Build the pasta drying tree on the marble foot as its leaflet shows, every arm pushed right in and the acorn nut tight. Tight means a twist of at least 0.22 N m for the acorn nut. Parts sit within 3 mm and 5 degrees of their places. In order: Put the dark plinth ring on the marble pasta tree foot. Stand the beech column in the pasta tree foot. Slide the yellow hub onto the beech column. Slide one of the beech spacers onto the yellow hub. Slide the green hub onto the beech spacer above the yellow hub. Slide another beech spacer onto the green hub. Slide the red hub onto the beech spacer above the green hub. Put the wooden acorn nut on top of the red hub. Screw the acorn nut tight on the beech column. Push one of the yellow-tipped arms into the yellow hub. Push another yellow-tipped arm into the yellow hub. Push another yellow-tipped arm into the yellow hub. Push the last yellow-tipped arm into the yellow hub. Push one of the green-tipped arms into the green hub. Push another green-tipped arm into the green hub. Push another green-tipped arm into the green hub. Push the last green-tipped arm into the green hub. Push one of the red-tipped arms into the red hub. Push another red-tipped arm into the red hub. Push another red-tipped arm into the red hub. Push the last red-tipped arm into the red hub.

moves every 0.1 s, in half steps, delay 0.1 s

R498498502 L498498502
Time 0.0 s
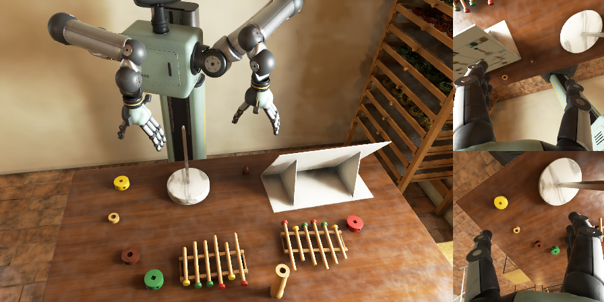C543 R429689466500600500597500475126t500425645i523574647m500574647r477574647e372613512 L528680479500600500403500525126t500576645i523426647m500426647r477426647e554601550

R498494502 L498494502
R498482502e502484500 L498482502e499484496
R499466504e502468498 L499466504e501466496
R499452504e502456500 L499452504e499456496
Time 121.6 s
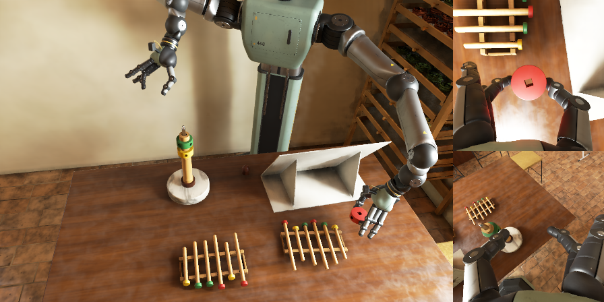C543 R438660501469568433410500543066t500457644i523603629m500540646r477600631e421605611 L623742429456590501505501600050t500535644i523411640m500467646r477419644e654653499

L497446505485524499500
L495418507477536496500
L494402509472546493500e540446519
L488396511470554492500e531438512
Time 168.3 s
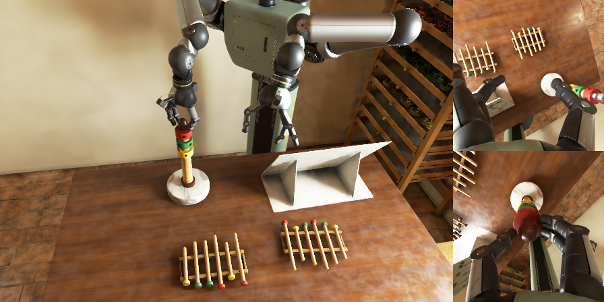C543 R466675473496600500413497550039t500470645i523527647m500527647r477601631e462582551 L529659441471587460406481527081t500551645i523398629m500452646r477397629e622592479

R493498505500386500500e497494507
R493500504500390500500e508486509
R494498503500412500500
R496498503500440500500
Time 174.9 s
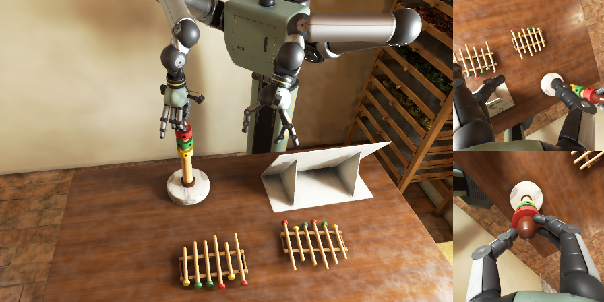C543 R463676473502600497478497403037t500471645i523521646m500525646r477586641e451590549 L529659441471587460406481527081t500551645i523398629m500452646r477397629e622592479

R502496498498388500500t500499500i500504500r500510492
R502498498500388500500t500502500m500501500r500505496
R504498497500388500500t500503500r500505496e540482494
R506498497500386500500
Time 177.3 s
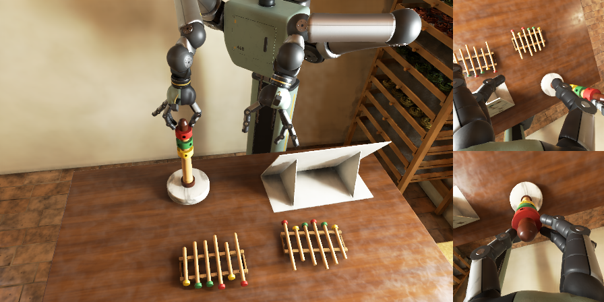C543 R465676474497600498401497485039t500471645i523528646m500527646r477601631e463579553 L529659441471587460406481527081t500551645i523398629m500452646r477397629e622592479

R496498503498458498500
R498498502498482498500
R497498505500496500500
hold
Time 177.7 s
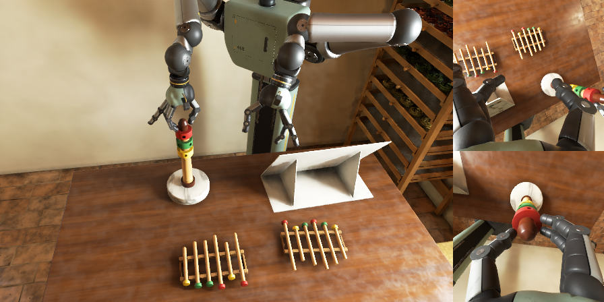C543 R465676474498600497409497459039t500471645i523528646m500527646r477601631e463578554 L529659441471587460406481527081t500551645i523398629m500452646r477397629e622592479

hold
Ri500501500r500502498
R500498502500502500500t500503500i500497500m500497500
R499498504500504500500t500504500i500496500m500495500
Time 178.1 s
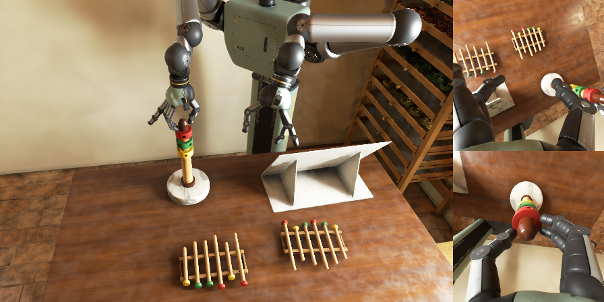C543 R465675474498600497408497460039t500471645i523528646m500527646r477600631e464578554 L529659441471587460406481527081t500551645i523398629m500452646r477397629e622592479

R499500504500504500500t500504500
R499498504500504500500t500504500i500496500m500495500
R501498504500504500500t500504500i500496500m500495500
R501498504498504500500t500501500
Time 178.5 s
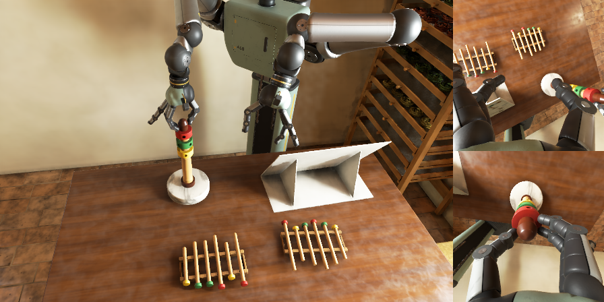C543 R465676474498600497407497463029t500475645i523523646m500521646r477600631e463578554 L529659441471587460406481527081t500551645i523398629m500452646r477397629e622592479

R501498504498504500500t500499500i500496500m500495500
R500498502500504500500m500501500
Ri500497501m500501500
R501498504500504500500i500497501
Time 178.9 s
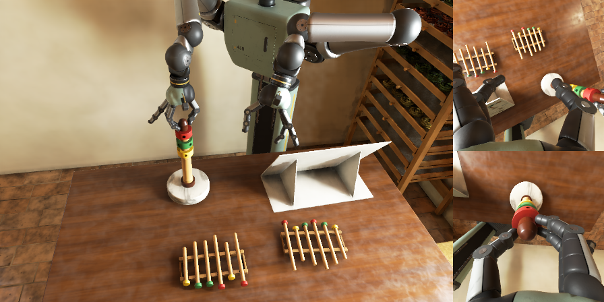C543 R465676474498600497406497465029t500474645i523519646m500521647r477600631e463578554 L529659441471587460406481527081t500551645i523398629m500452646r477397629e622592479

R499498504i500496500
R499498504500504500500i500495500
R499498504500504500500i500495500
R501498504500504500500i500495500
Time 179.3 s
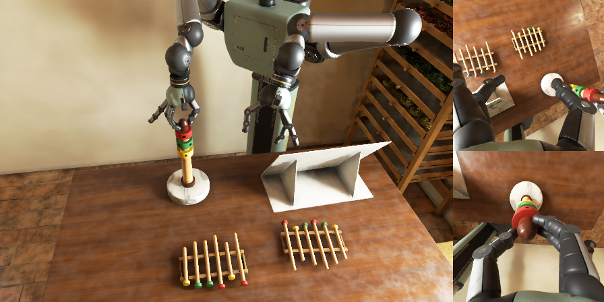C543 R465675474498600497405497468030t500474645i523515647m500521647r477600631e463578554 L529659441471587460406481527081t500551645i523398629m500452646r477397629e622592479

Rt500504499i500497499m500496499r500502498
R501498504500504500500t500511497i500492496m500491497r500499501
Rt500513496i500491496m500489497r500495504
R501498504498508500500t500515495i500489495m500488496r500493505
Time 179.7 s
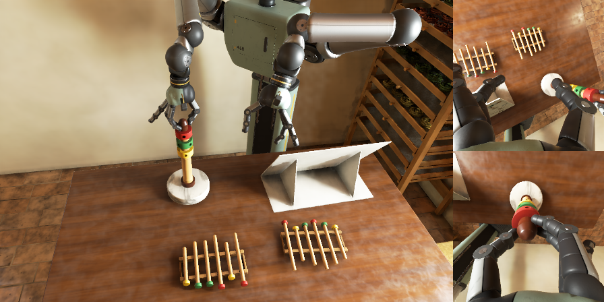C543 R465676474498600498404497471026t500476644i523513646m500519646r477599633e463578553 L529659441471587460406481527081t500551645i523398629m500452646r477397629e622592479

R503498504498534500500t500517494i500487495m500486495r500493505e484518489
R503498504500564498500t500517493i500486494m500485494r500493505
R504498501500586498500t500518493m500484494r500493504
R506498501500598500500t500521491i500484492m500482493r500493504
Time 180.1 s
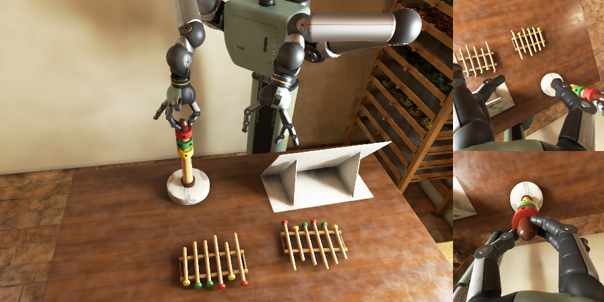C543 R465676474497600498401497512024t500477644i523512646m500519646r477590639e459582552 L528659441471587460406481527081t500551645i523398629m500452646r477397629e622592479

R506498499500602500500t500524490i500482492m500480493r500494504
R504498499500602500500t500525489i500481491m500479492r500493504
R504498497500602500500
R504498497500604500500r500498501
